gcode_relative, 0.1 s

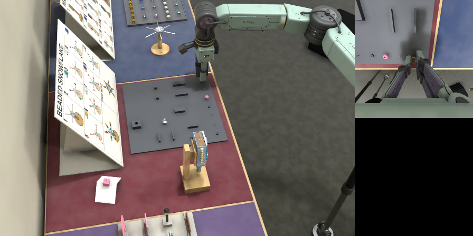R 652 -432 43, 1 0 -100, -1 -100 0, 10. Base. Camera 933 669 1110, -11 -65 -75, -98 18 0

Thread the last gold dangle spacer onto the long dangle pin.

G91 G1 X3.7 Y16.4 Z11.5 A0.0 B0.0 C0.0 S7.5
